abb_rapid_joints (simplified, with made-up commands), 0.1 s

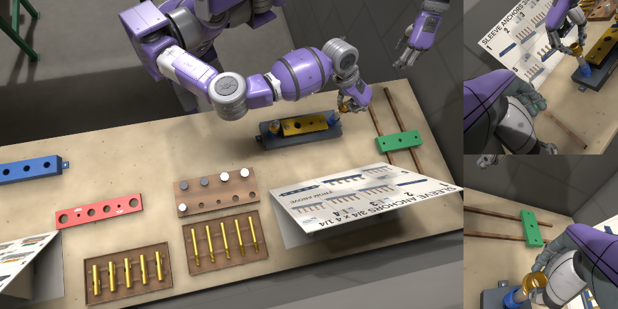R joints 137 -7 -84 72 -107 74 -129, 534 219 160, 0 0 -100, 85 53 0, 21, tips 14 28 124, 24 63 125, 6 65 125, -10 43 56. L joints 136 74 -73 73 111 -92 -40, 505 439 209, 0 0 -100, -71 71 0, 50, tips 15 -14 124, 24 -79 125, 6 -79 125, -10 -40 66. Torso joints 330. Base. Camera 657 -340 920, -23 21 -95, 56 82 4
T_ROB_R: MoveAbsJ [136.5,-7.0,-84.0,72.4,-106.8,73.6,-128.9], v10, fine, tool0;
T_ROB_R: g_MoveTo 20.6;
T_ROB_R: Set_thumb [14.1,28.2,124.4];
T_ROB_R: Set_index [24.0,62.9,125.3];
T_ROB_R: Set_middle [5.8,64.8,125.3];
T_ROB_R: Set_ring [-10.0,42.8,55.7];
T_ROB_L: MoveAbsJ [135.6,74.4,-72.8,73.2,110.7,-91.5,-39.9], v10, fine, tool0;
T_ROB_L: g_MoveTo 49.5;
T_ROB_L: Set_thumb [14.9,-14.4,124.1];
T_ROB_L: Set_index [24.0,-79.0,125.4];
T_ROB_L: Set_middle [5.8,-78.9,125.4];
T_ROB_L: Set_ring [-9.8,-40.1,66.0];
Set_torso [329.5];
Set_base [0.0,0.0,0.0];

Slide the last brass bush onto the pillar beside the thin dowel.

T_ROB_R: MoveAbsJ [137.3,-6.6,-86.3,73.2,-105.9,71.7,-127.6], v100, fine, tool0;
T_ROB_R: g_MoveTo 5.6;
T_ROB_R: Set_thumb [14.9,37.1,122.5];
T_ROB_R: Set_index [22.3,58.2,123.6];
T_ROB_R: Set_middle [6.6,60.2,123.3];
T_ROB_R: Set_ring [-9.9,42.0,56.4];
T_ROB_L: MoveAbsJ [136.0,74.2,-72.6,73.0,110.6,-92.0,-39.8], v30, fine, tool0;
T_ROB_L: g_MoveTo 49.9;
T_ROB_L: Set_thumb [15.2,-14.8,124.1];
T_ROB_L: Set_index [24.0,-78.6,125.4];
T_ROB_L: Set_middle [5.8,-79.1,125.4];
T_ROB_L: Set_ring [-9.8,-40.1,65.4];
Set_torso [326.2];
Set_base [-0.1,-0.2,0.0];
